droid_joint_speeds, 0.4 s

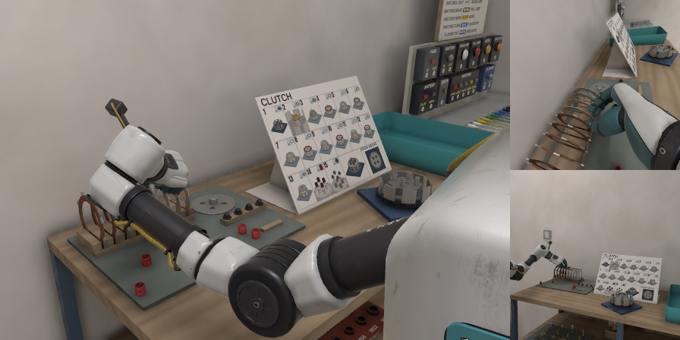R joints 53 -6 60 -51 -77 116, 711 -302 147, 70 -12 -71, -17 -99 0, 11, tips 15 34 125, 23 60 126, 6 60 125, -10 40 66, -21 39 60. Torso joints 296. Base. Camera 31 244 512, 56 -74 -37, -80 -60 -1

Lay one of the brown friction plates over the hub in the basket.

[0.11, 0.04, -0.38, -0.01, 0.18, 0.21, 0.89, 0.000, 0.000, 0.000, 0.000, 0.000, 0.000, 0.000, 0.000, 0.000, 0.000, 0.000, 0.000, 0.000, 0.000, 0.000, 0.000, 0.000, 0.000, 0.000]
